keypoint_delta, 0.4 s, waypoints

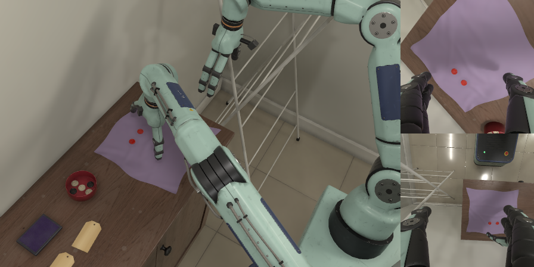R 170 912 951, 0 100 0, -51 0 -86, 152, tips 0 -92 177, 15 90 178, -15 90 178. L -41 1104 853, -10 98 15, 43 18 -88, 152, tips 0 91 177, 15 -89 178, -15 -90 179. Camera 1182, 9 79 61, 99 -11 0

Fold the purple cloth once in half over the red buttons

R502531503520500459481500542t500515500i500485500m500485500 L502500480508494521502509471t500485500i500514500m500515500
